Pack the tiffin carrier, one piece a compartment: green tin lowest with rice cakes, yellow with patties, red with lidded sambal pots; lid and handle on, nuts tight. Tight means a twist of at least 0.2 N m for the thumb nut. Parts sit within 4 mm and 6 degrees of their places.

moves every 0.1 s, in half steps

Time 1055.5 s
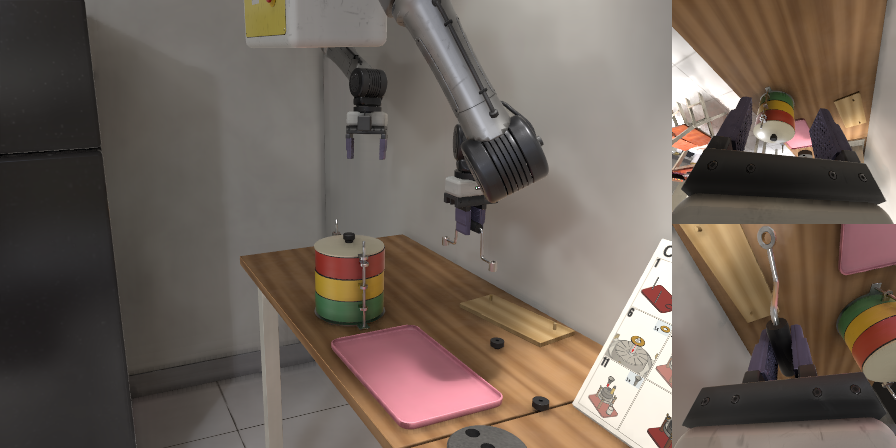C516 R564591554499600501406500465019e560539472 L518566631497599487598500478070e485481701

R389464518500502500500
R389466522500502500500
R391468522500504500500
R392468526
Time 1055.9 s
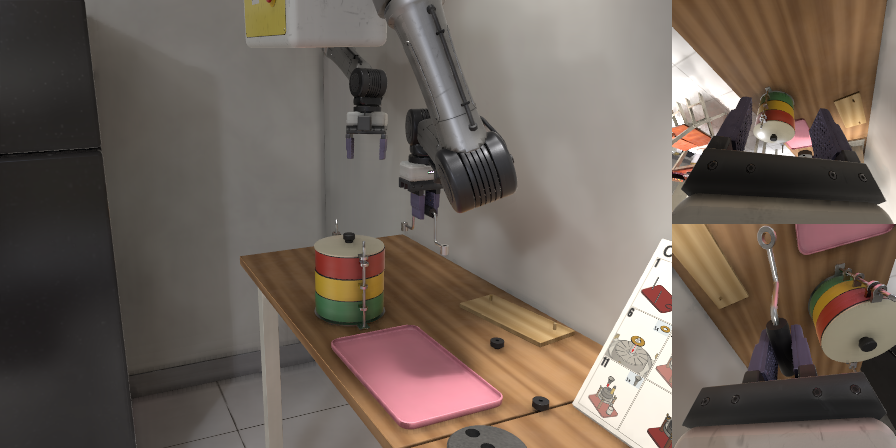C516 R541584559500600501406500467019e550544476 L518566631497599487598500478070e485481701

R392470526500502502500
R390468526500502502500
R391468524
R393468522500502500500
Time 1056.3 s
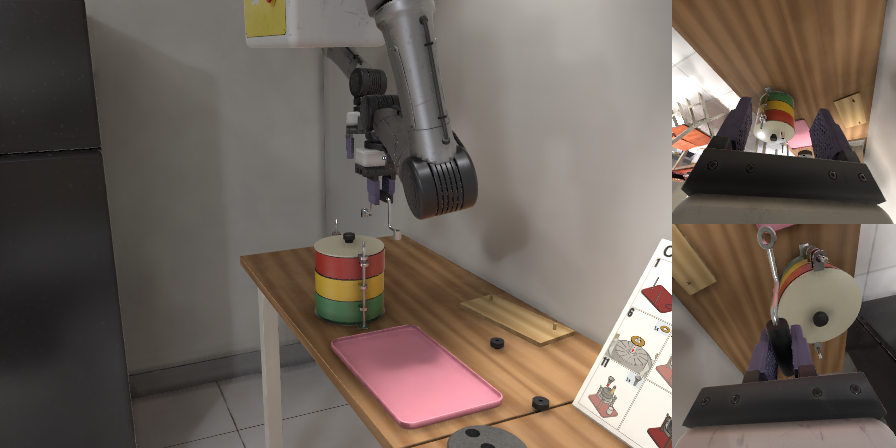C516 R519577564499600501405500468019e538550485 L518566631497599487598500478070e485481701

R399474521500502500500
R426494514
R457514507
R484516500
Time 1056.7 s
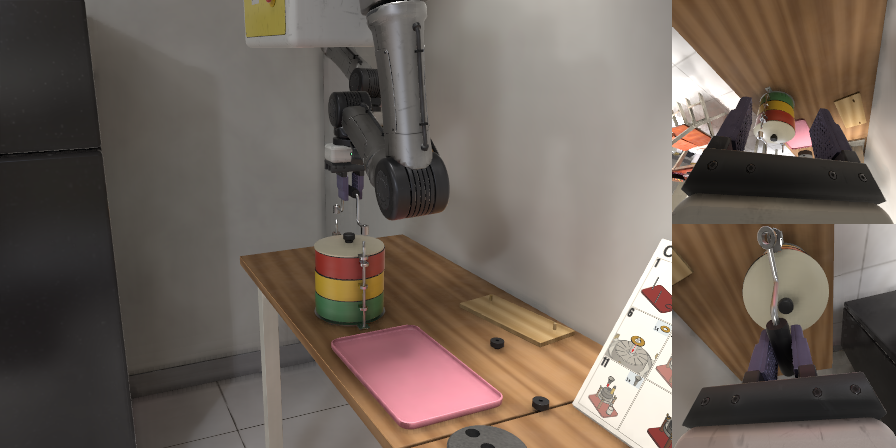C516 R506577567499600501405500469019e529553491 L518566631497599487598500478070e485481701

hold
hold
hold
R502506498
R500514496
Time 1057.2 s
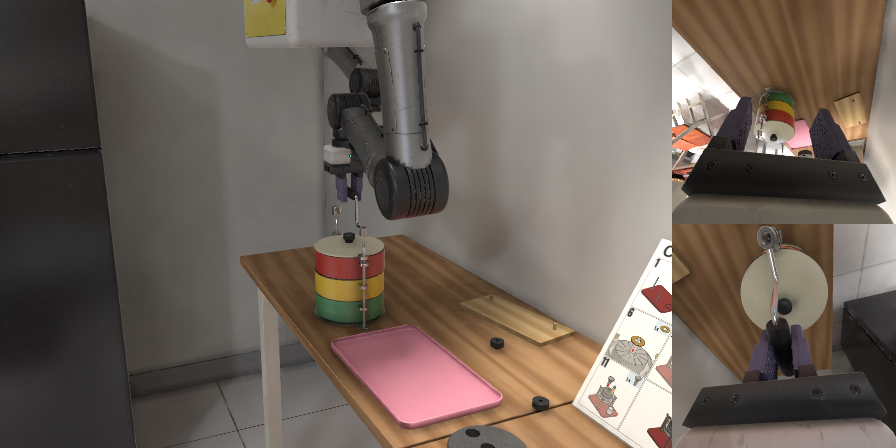C516 R506578567499600502405500469019e528553491 L518566631497599487598500478070e485481701

R500516496500498500500
R500514498
R500514500
R500516498
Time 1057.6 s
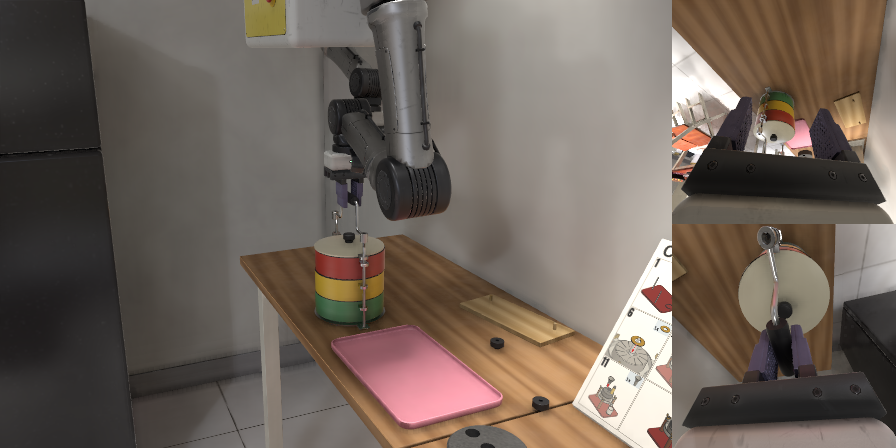C516 R506580567499600503405500468019e529552489 L518566631497599487598500478070e485480701

hold
R500512500
hold
hold
R500502502
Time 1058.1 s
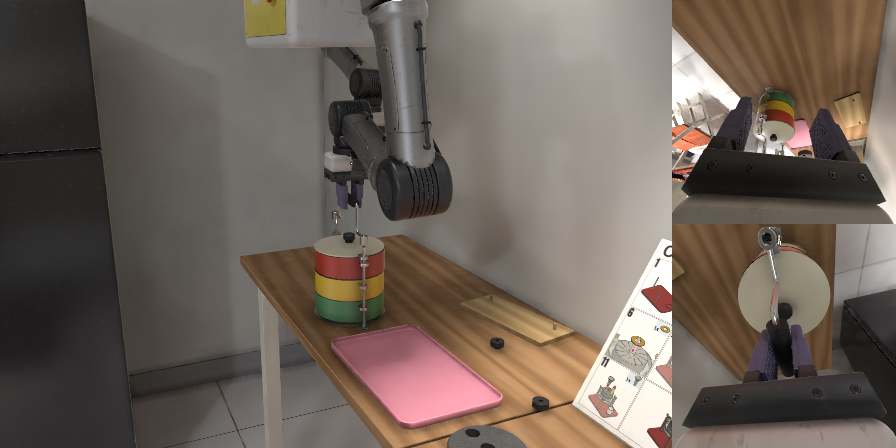C516 R506581566498600504405500468019e529552488 L518566631497599487598500478070e485481701

R500492502
R500494502492500499500
R500498502494500499500
R500504500496498500500
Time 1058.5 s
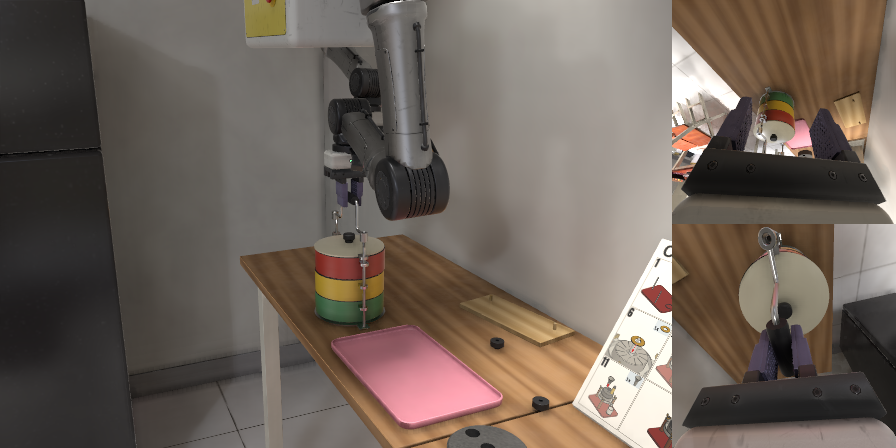C516 R506580567499600500405499468019e528553491 L518566631497599487598500478070e485481701

R500504498
R502506498
R502504500496500500500
R500504500
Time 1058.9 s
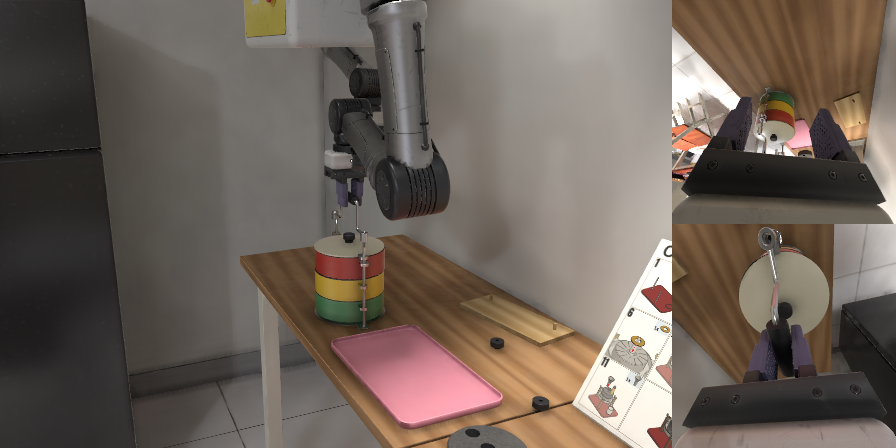C516 R506580567498600500405499467019e529552491 L518566631497599487598500478070e485481701

R498504502
R496506500
R496506498
R498512496
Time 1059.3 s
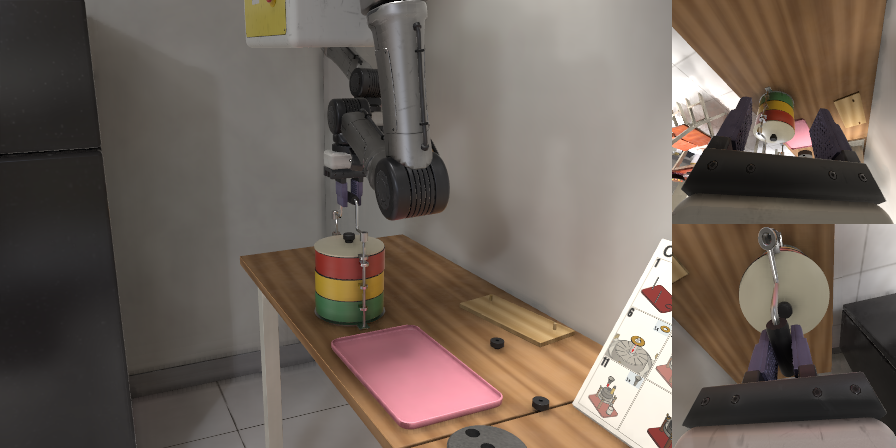C516 R506580567499600500405499468019e528553491 L518566631497599487598500478070e485481701

R500518496
hold
hold
R498508496
R498500496
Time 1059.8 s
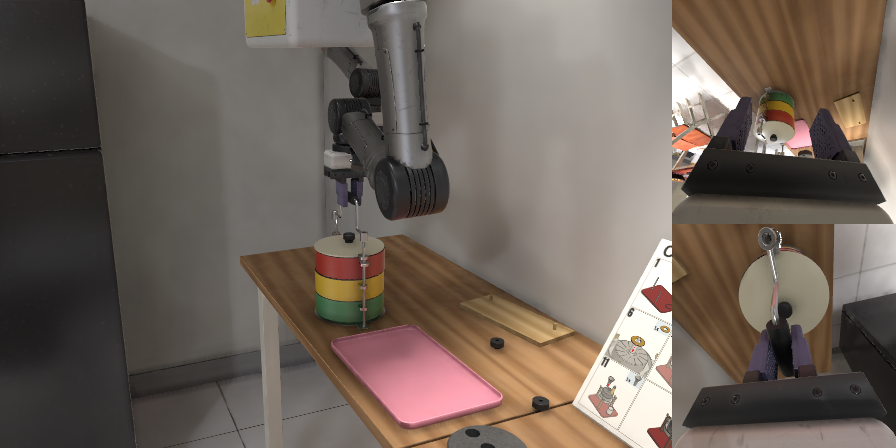C516 R506580567499600500405499468019e528553491 L518566631497599487598500478070e485481701

R499502494498500498500
R499506494498500496500
R499506494
R501506494
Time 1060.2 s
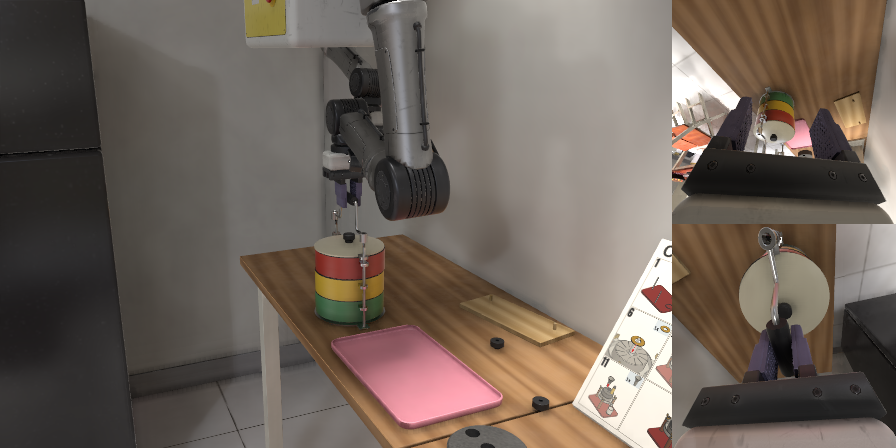C516 R505580566501600501405501468019e528552490 L518566631497599487598500478070e485481701

R502506496
R504506498
R502506500
R500506502
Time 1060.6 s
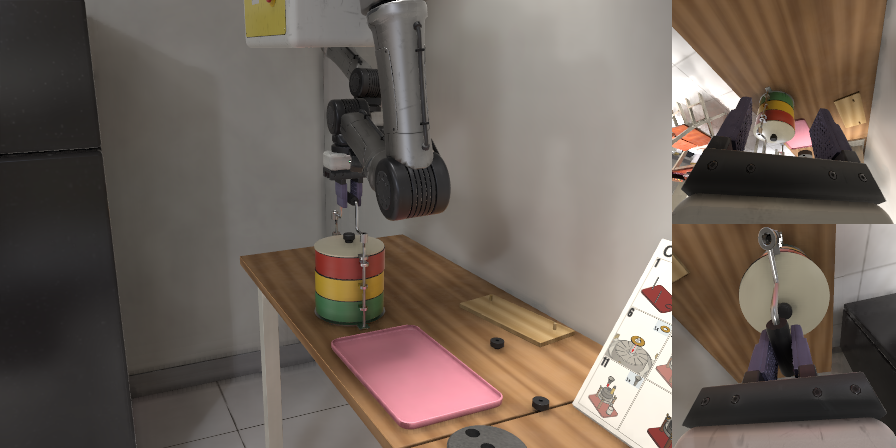C516 R505580566500600501405500468019e528552490 L518566631497599487598500478070e485480701

R498506502
R496506500
R496506498
R496508496
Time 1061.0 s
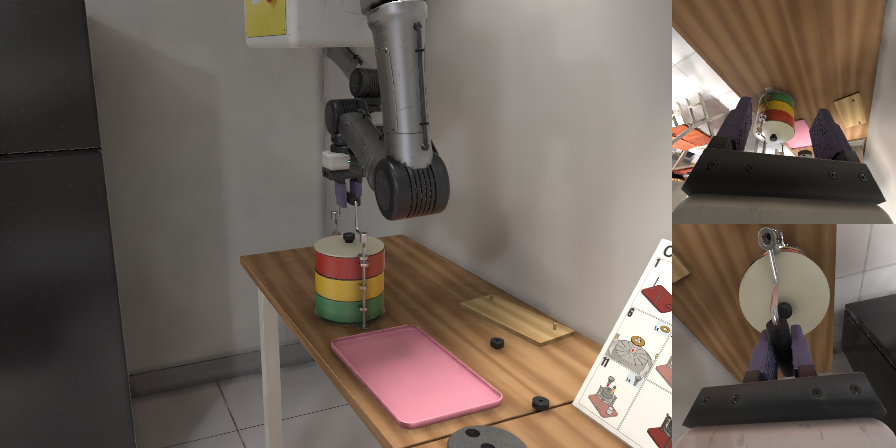C516 R505580567501600501405501468019e528552490 L518566631497599487598500478070e485481701

R498512496
R500518496
hold
R500516498494500499500
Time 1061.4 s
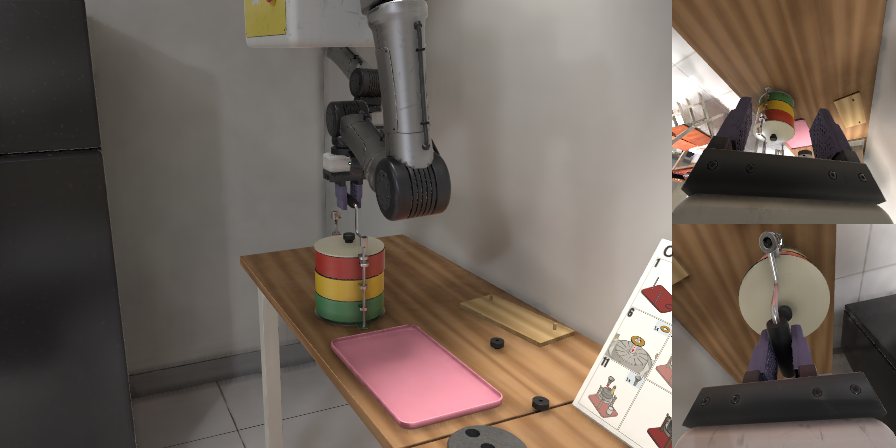C516 R506581566501600501405501468019e528552490 L518566631497599487598500478070e485481701

R498512502
hold
R498508502
R498500504
R498490504496500500500
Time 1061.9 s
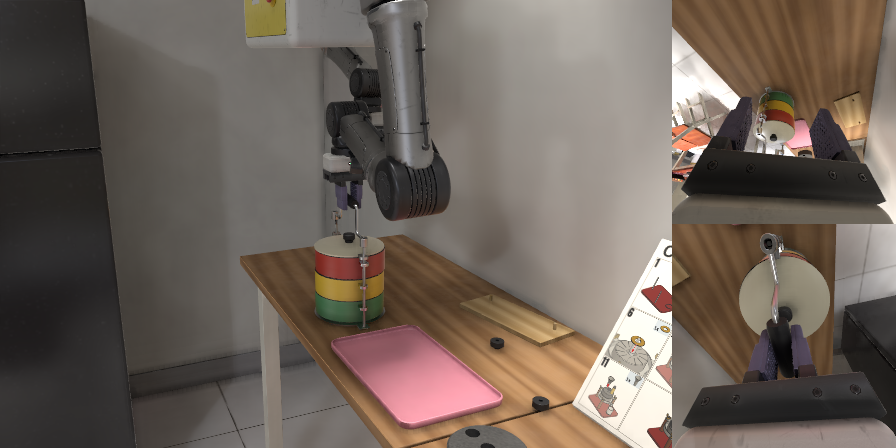C516 R506581566501600500405501468019e528552490 L518566631497599487598500478070e485481701

R498492504494500499500
R500498502494500499500
R502504500
R504502498
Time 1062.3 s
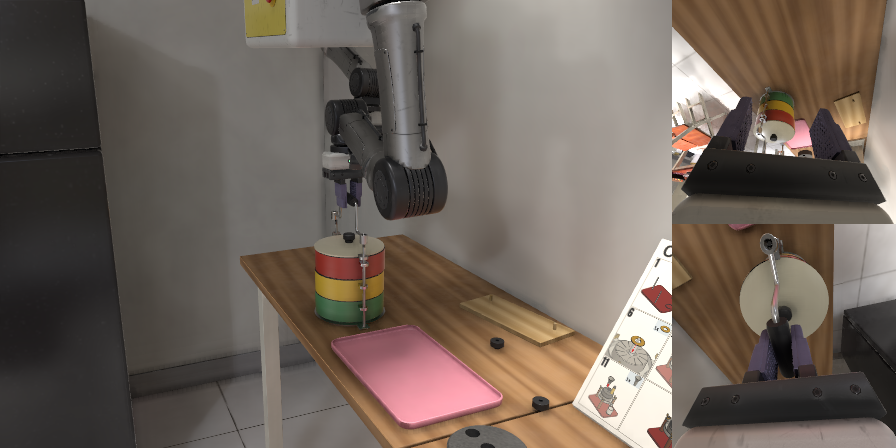C516 R505580566501600496405500467019e528553492 L518566631497599487598500478070e485480701

R504502500498502500500
R504502502
R502502504
R499502506
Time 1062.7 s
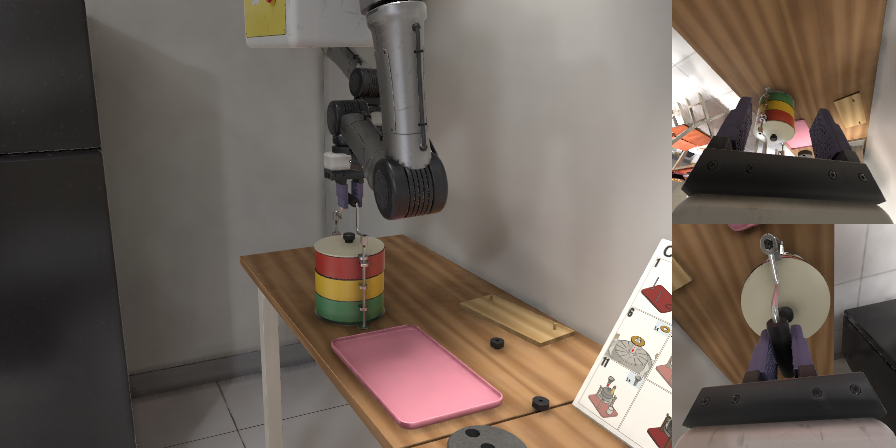C516 R506581566501600495405499469019e528553492 L518566631497599487598500478070e485481701

R495500506
R494498503
R492498503
R492498501
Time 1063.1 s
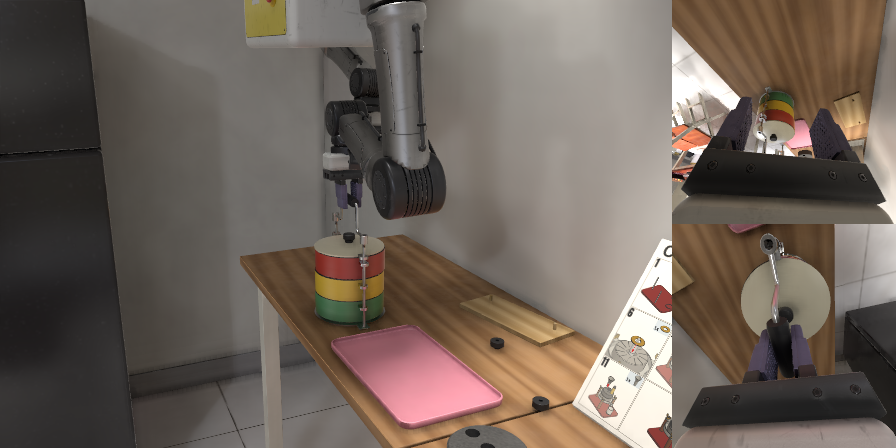C516 R506581566502600494405500469019e527553493 L518566631497599487598500478070e485481701

R492498499
R494498497
R496504500
R500510500
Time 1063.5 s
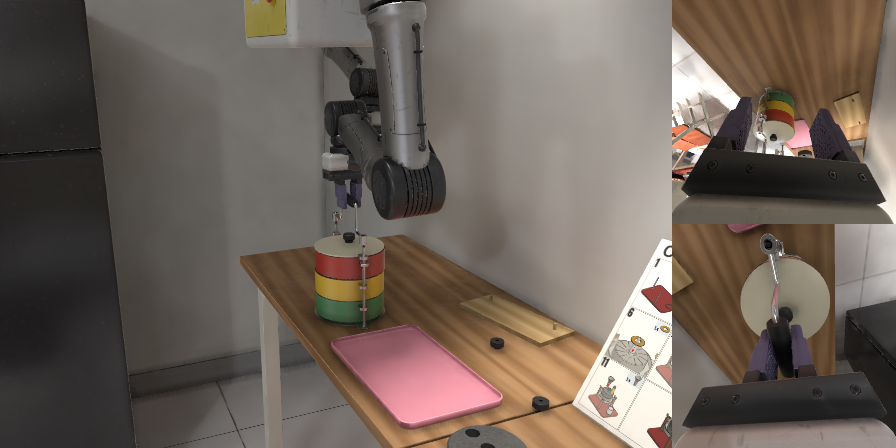C516 R506581566502600495405501469019e527553492 L518566631497599487598500478070e485480701

hold
R498504502
hold
hold
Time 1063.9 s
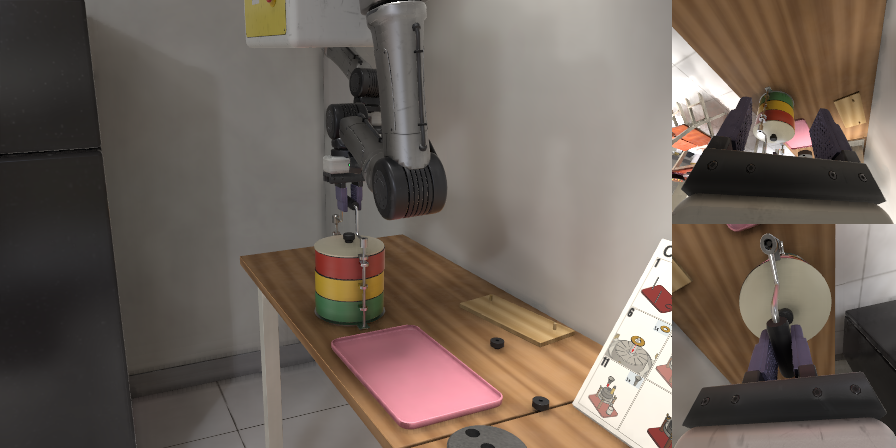C516 R506582566502600495405500469019e527553492 L518566631497599487598500478070e485481701

R498512500498498500500
R496526500
R496530500
R496532502
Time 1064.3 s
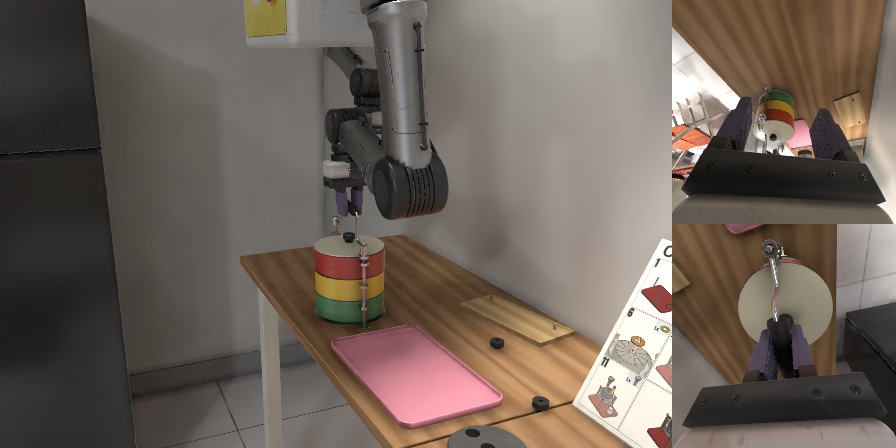C516 R506585565502600495405500468019e528552491 L519566631497599487598500478070e485480701

R495528507
hold
hold
hold
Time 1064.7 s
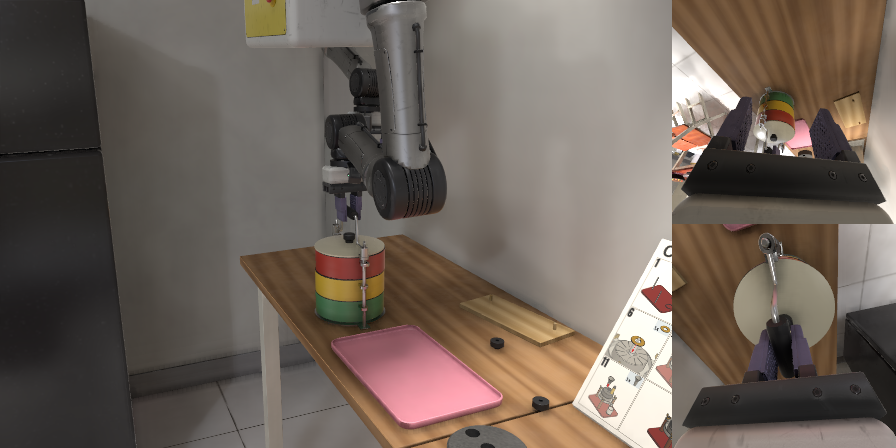C516 R505588566502600494405500468019e527553492 L518566631497599487598500478070e485481701

R498506498500500500515
hold
hold
hold
hold
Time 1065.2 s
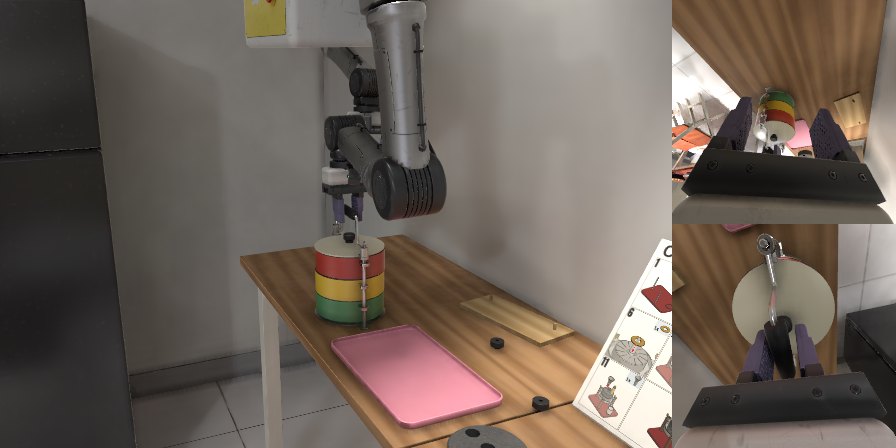C516 R505589566502600494405500468032e527553491 L518566631497599487598500478070e485481701

hold
hold
hold
R500478500 L483502512500492500500
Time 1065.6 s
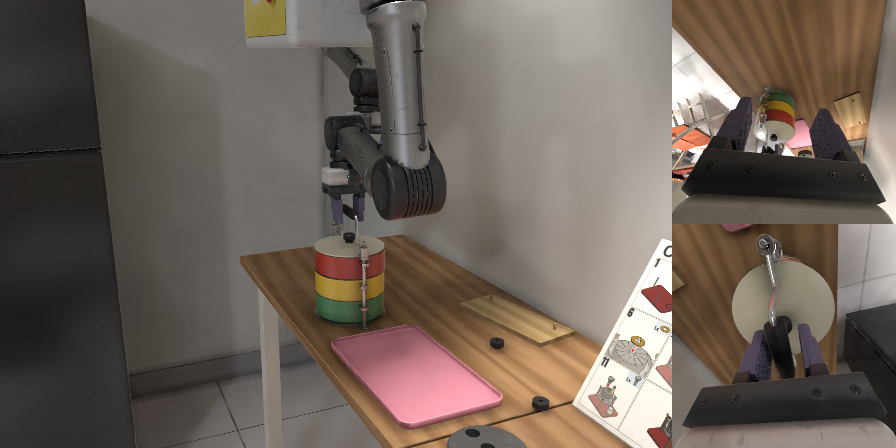C516 R505588566502600494405500468034e527553491 L518566631497599487598500478070e485481701

R500458502 L467502524500486500500
R498452504 L460500530500484500500
R497456508502500502500e549496532 L467498524500484500500
R502458502500500502500e618484560 L471500521500486500500
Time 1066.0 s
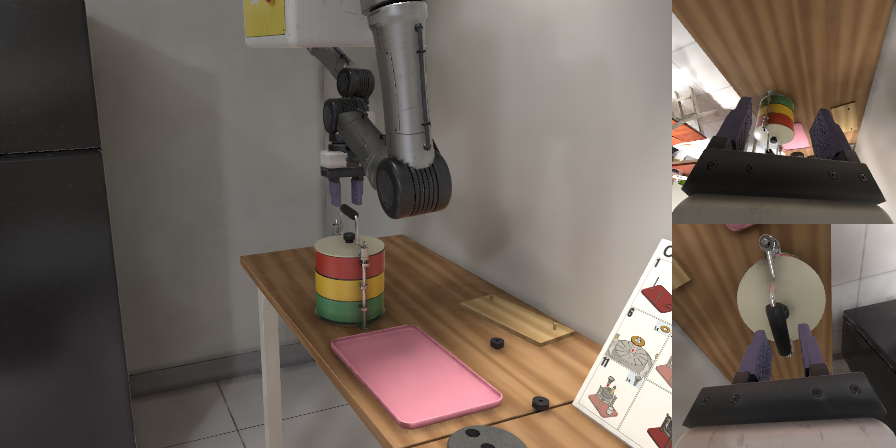C516 R504579567501600495405499468034e530553494 L511566637498599487599500490070e474478702

R506460499498500500508e635472572 L473500521500486500500e444494498
R522468484e604470538 L473498523500486500500e444492496
R544480467500500500500e574474484 L469500521500486500500e450488496
R572502450 L480500514500490500500
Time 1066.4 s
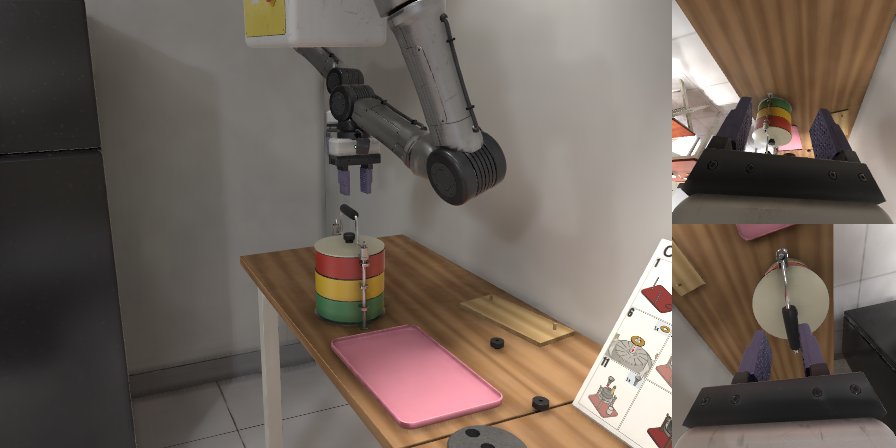C516 R511573562502600495405500468039e552547501 L505566642500599487600500499070e463476702

R587524442502500500500 L491500505
R591540442502500502500
R591546444502500502500
R593546446504500500500
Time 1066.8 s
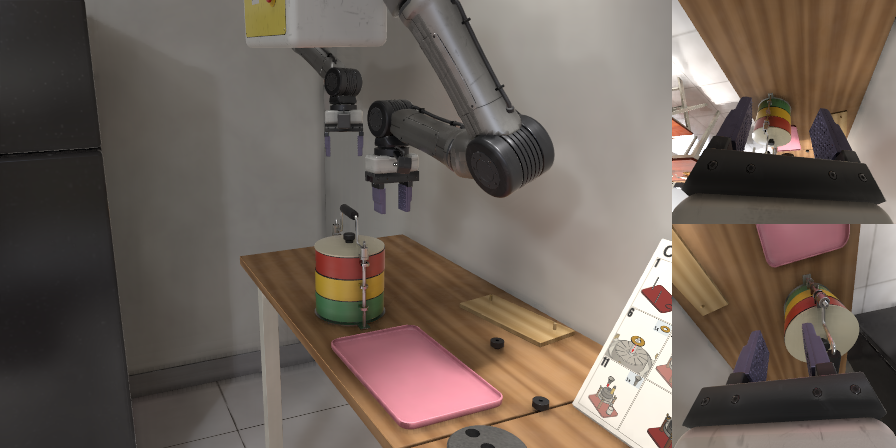C516 R529581551501600496405499468042e564539482 L505566642500599487600500500070e461475702

R591546446
R591542444502500500500
R591540444
R593540442504502500500
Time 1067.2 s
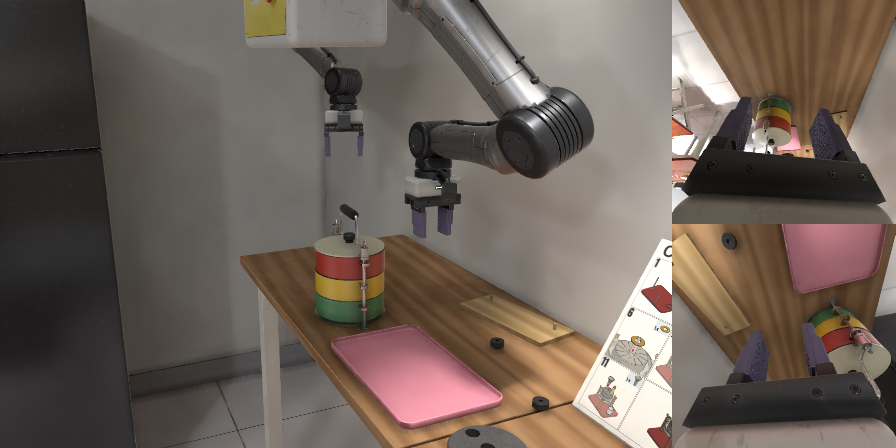C516 R548590539500600498405500468042e571529465 L505566642500599487600500500070e461475702

R591544444504502500500
R589548446504500502500
R587556447
R580568453502500500500e510476481
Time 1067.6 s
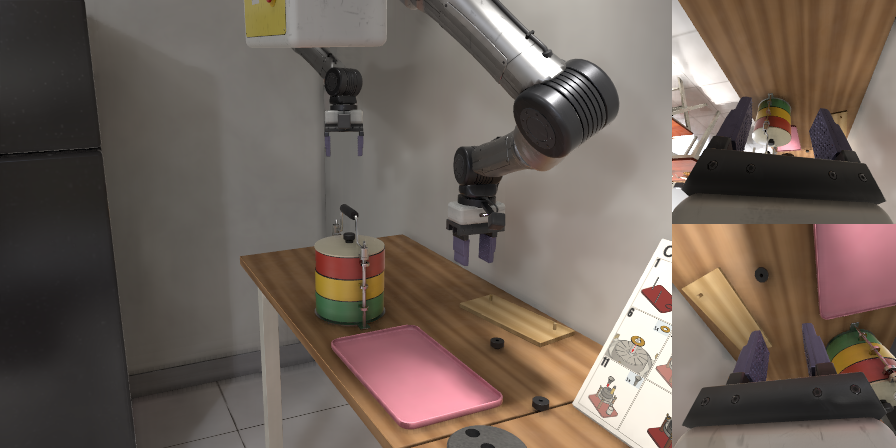C516 R566600527499600500405499469042e574519454 L505566642500599487600500500070e461475702

R567580463
R547590477502500500500
R530598485
R513588489
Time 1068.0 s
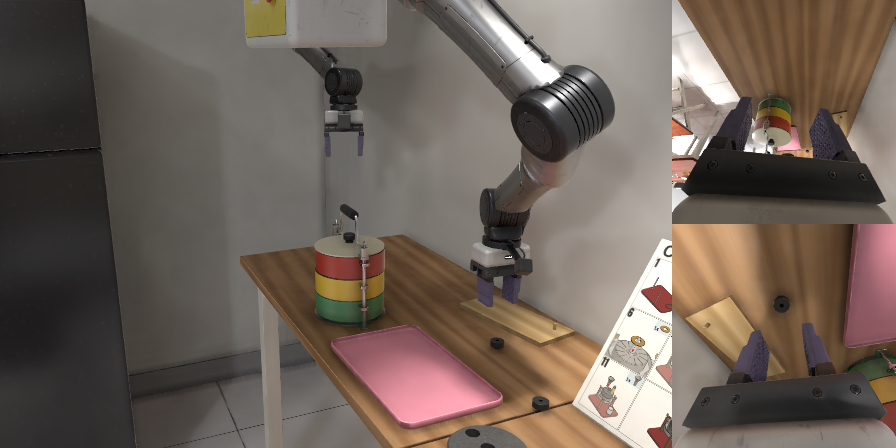C516 R575620522499600501405499469042e573521456 L505566642500599487600500500070e461475702

R505566494
R502538498
R502516498
hold
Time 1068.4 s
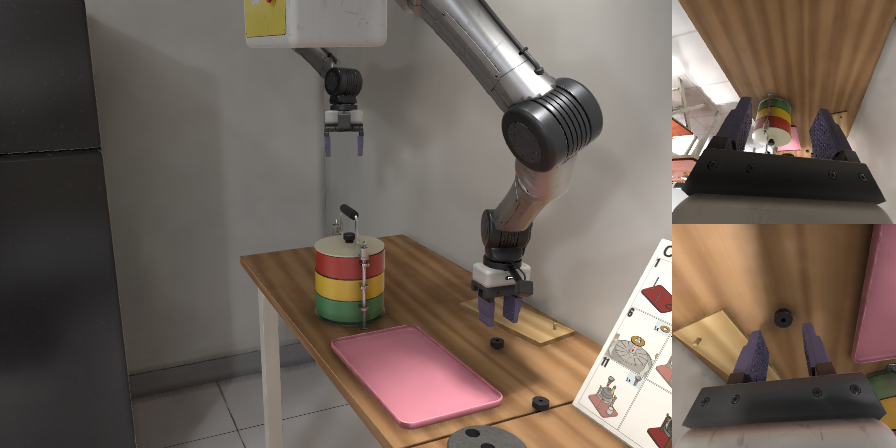C516 R575627522499600501405499469042e572525460 L505566642500599487600500500070e461475702

hold
R500502502
R498518502
R498534500
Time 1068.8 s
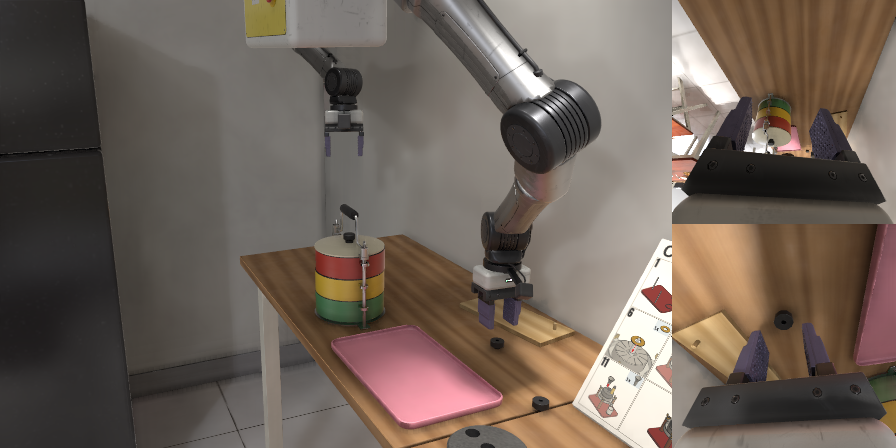C516 R575629522499600501405499469042e571526461 L505566642500599487600500500070e461475702

R498546500
R500550498
R500542500
R500530500
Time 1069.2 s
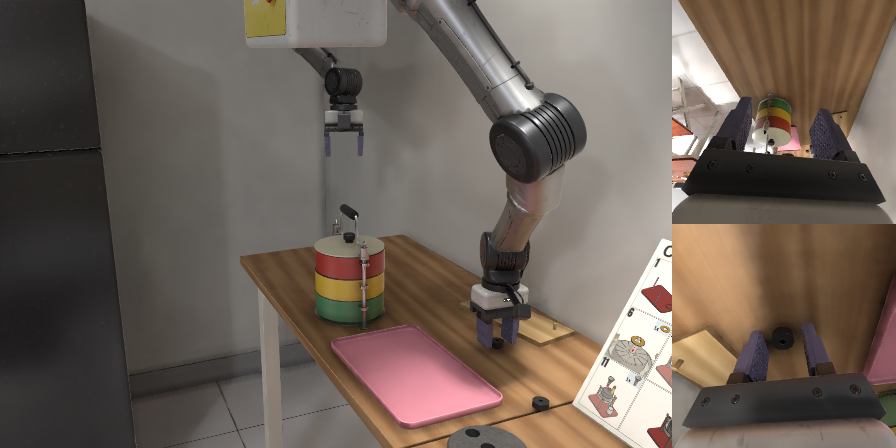C516 R575638522499600501405499469042e569530466 L505566642500599487600500500070e461475702

R500514500
hold
hold
R502500500500502500460
R502500500500502500460
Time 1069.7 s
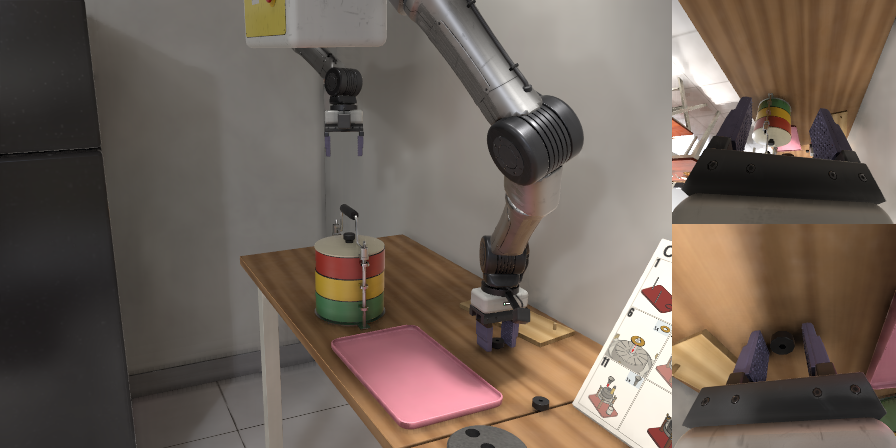C516 R575639522499600501405499469042e568531467 L505566642500599487600500500070e461475702

R500500500500500500460
R500500500500500500461
R500500500
hold
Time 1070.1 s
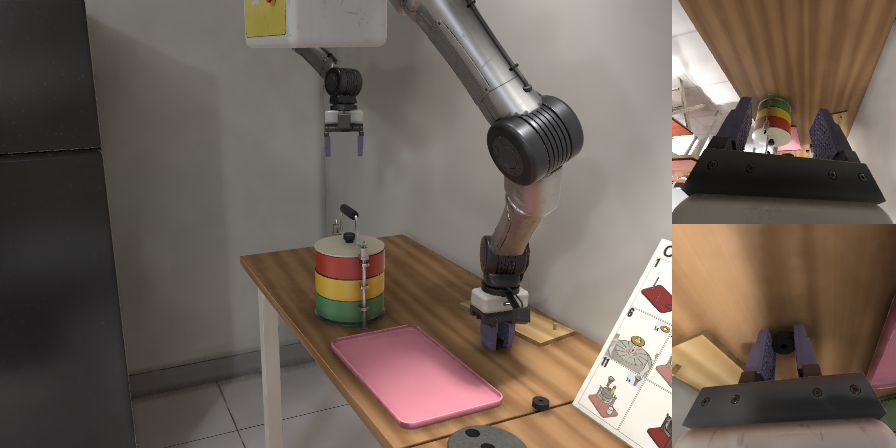C516 R575639522499600501405499469024e568531467 L505566642500599487600500500070e461475702

R500496500
R498478502
R496456504500498500500
R486436515500494500500e517474476
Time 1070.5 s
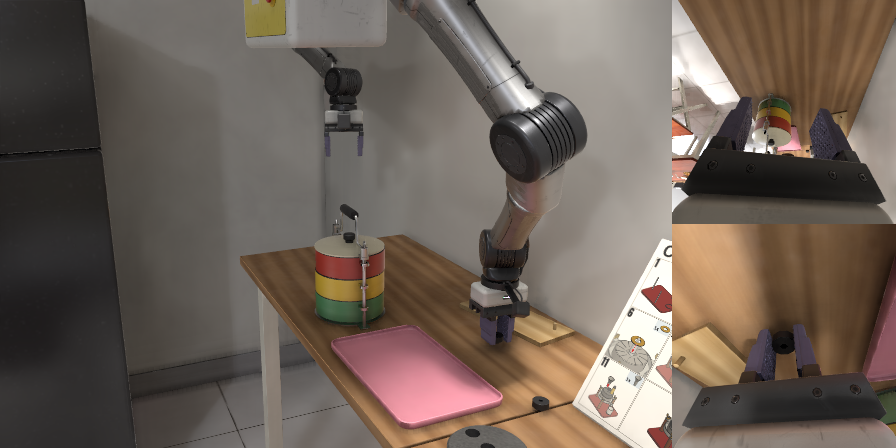C516 R575635522499600501405500469024e569530464 L505566642500599487600500500070e461475702

R473430525500490500500e518476480
R471442525500490500500
R478460518500492500500
R489480507
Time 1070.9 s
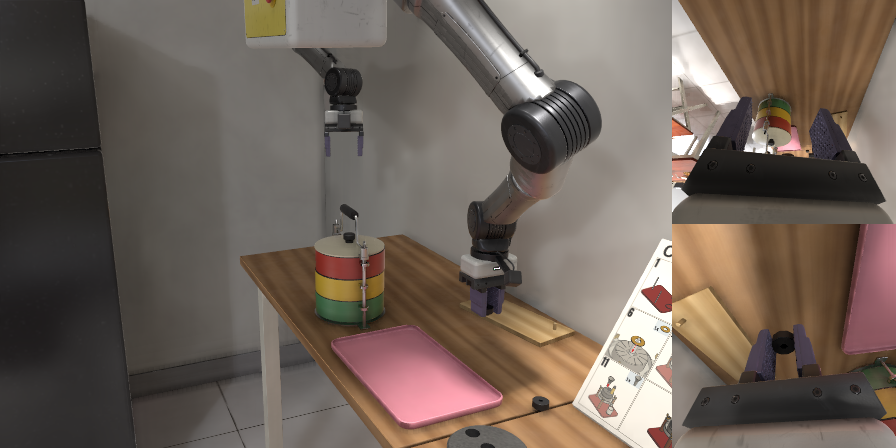C516 R570623527499600501407500463024e572526461 L505566642500599487600500500070e461475702

hold
hold
hold
R500474502
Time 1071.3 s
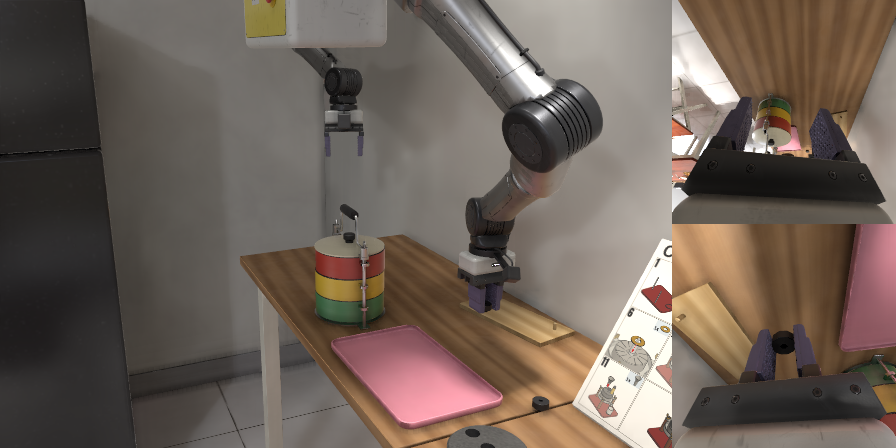C516 R570622527499600501407500463024e572526461 L505566642500599487600500500070e461475702

R498446504
R491414509
R480400516
R464398530
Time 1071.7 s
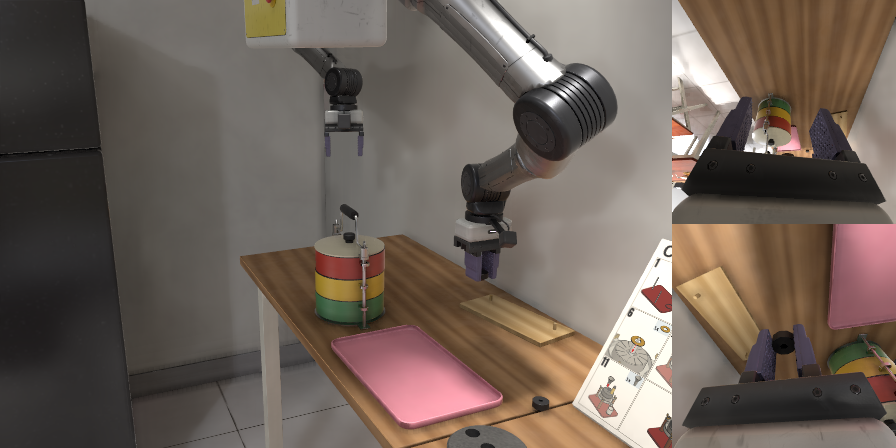C516 R567604529500600501407500463024e574521456 L505566642500599487600500500070e461475702

R449408540
R435424555
R426442562e502530553
R418460569
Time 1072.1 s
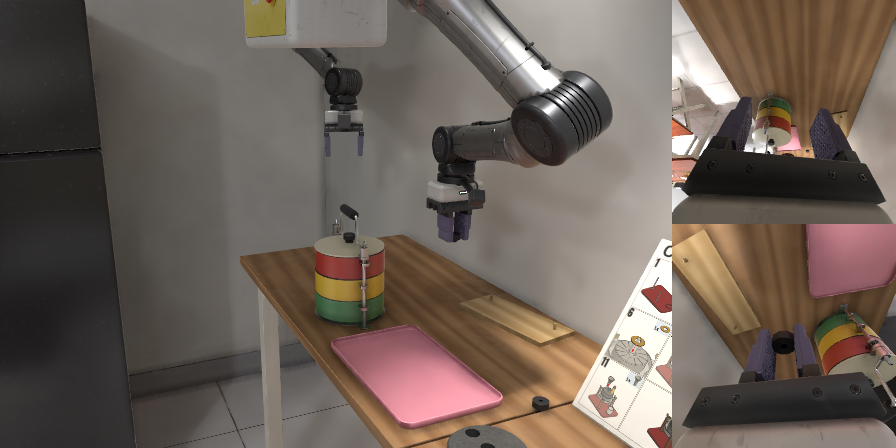C516 R554589541500600501407500463024e575523462 L505566642500599487600500500070e461475702

R415472573
R411480572
R411482570
R413480571
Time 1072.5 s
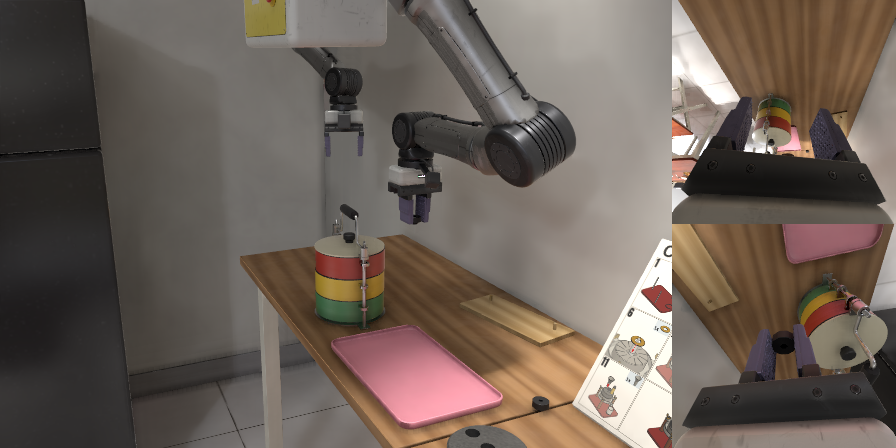C516 R536585556499600501407500463024e570534478 L505566642500599487600500500070e461475702

R415476575
R415474573
R416474569
R414472567
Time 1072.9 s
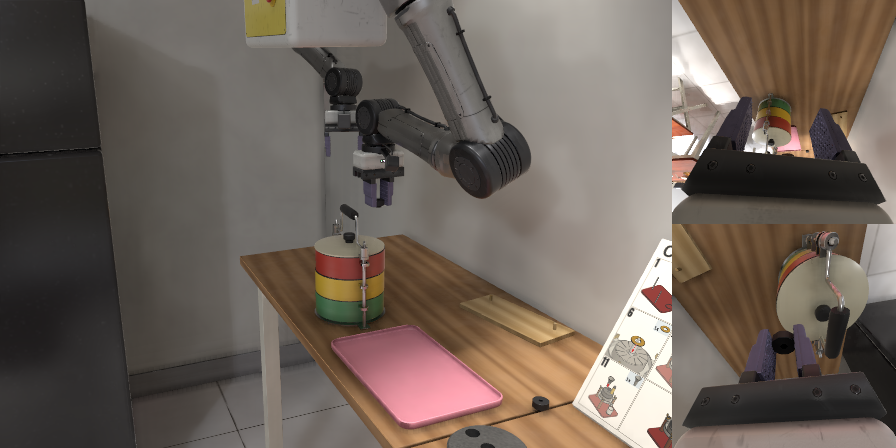C516 R519580571499600501407500463024e561544498 L505566642500599487600500500070e461475702

R414472569
R414476569e441516594
R418488567
R440526552
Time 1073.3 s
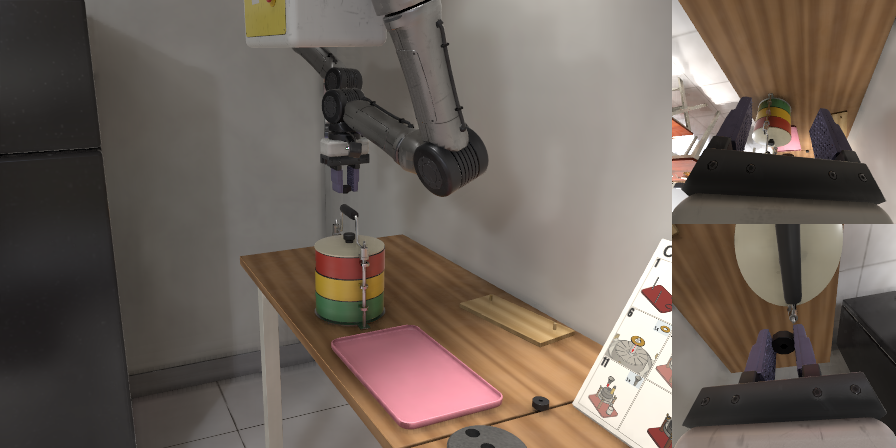C516 R504576583500600501407500463024e549547517 L505566642500599487600500500070e461475702

R462564532
R485572510
R496554504
R502530500
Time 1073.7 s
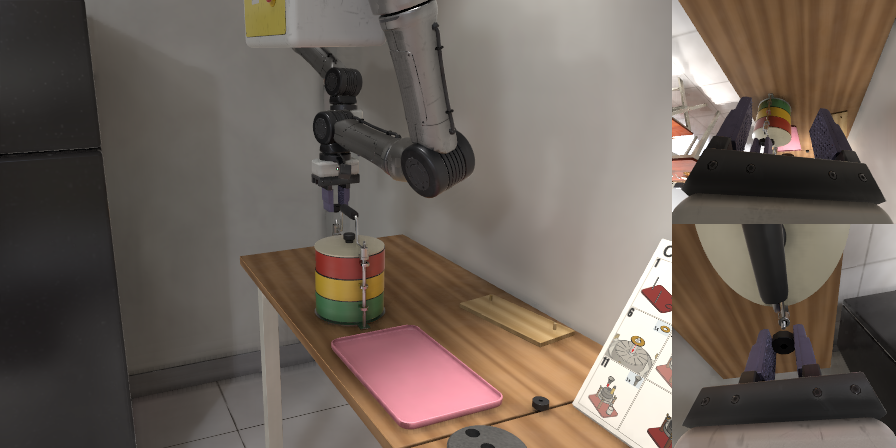C516 R499589588499600501407500463024e543548520 L505566642500599487600500500070e461475702

hold
hold
hold
R500506500
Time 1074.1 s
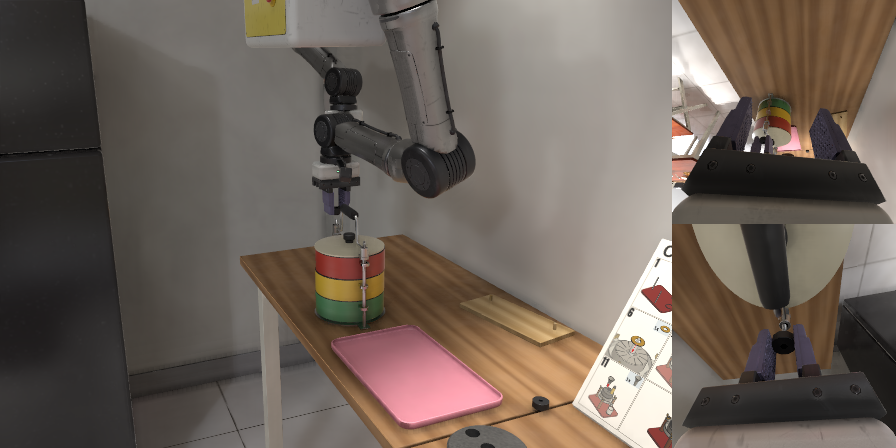C516 R499589588499600501407500463024e544549519 L505566642500599487600500500070e461475702

R500514502
R498516500
R498514500
R498514500
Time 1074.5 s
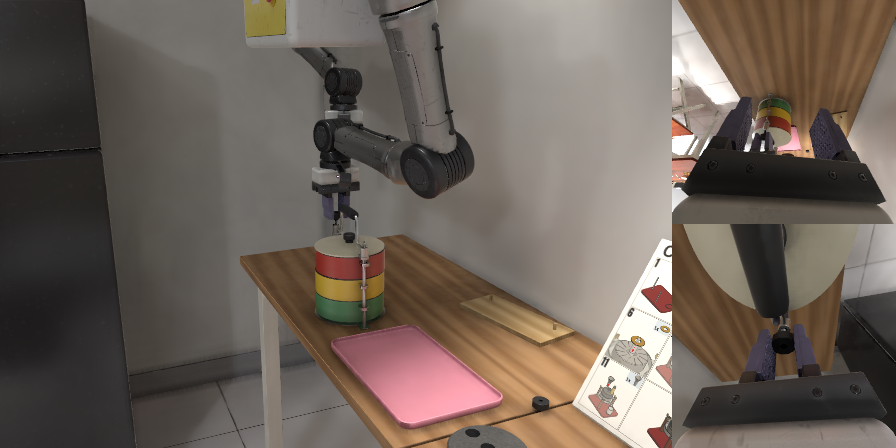C516 R499592588499600501407500463024e543549519 L505566642500599487600500500070e461475702

R500514500
R500510500
R500504500
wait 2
R500500500500500500514
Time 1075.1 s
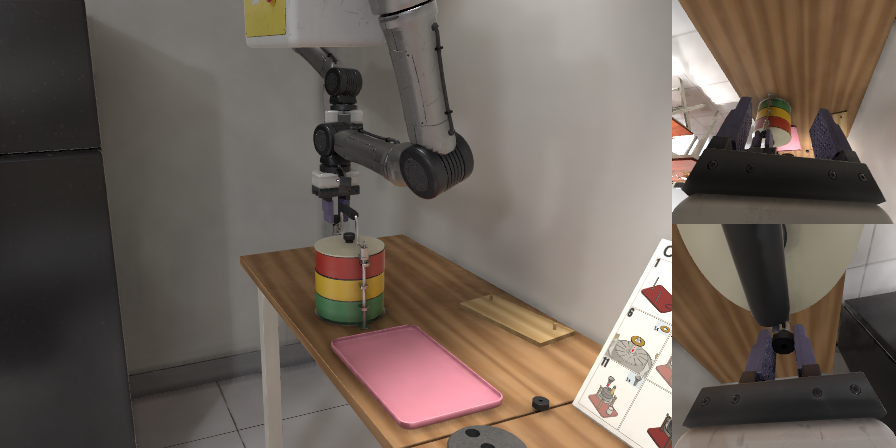C516 R498594588499600501407500463024e543549519 L505566642500599487600500500070e461475702

R500500500500500500509
hold
hold
hold
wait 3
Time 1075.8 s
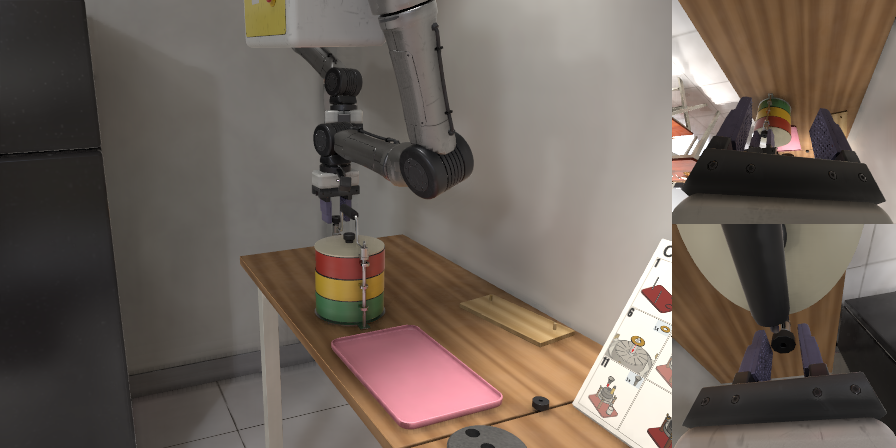C516 R498594588499600501407500463033e543549519 L505566642500599487600500500070e461475702

R498478500 L498506480502492500466
R498454500 L497512455504482500500
R500422500 L496518429504474500500
R507404493500500500509 L494520415506468501500
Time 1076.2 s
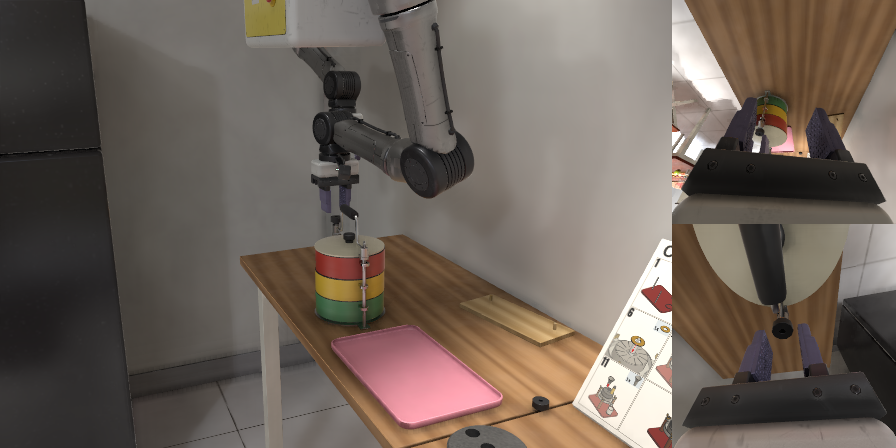C516 R498586588499600501407500463033e543549520 L504568634501599489599501511055e467481701

R519408472500498500500 L492522409506466501500
R536434446e542494469 L491524406506464501500
R553474426500496500500 L493526407506464503500
R562508416500496500500 L492526409506464503500
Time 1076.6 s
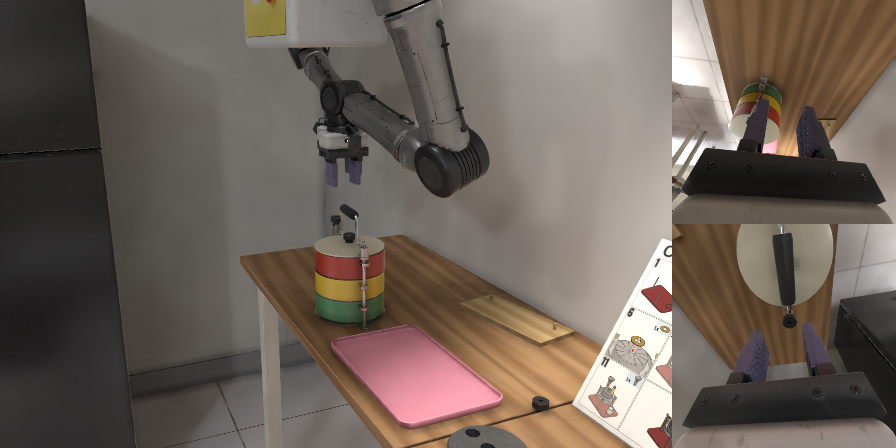C516 R504572579499600502408500461042e550547514 L502573616502600494594500535036e481501694

R567526411498496500500 L494524409506464503500
R565528409498496500500 L494522409506466503500e545600425
R567528409500496500500 L494522413506466505500e537592420
R567528409500496500500 L495522419506468505500e525580420
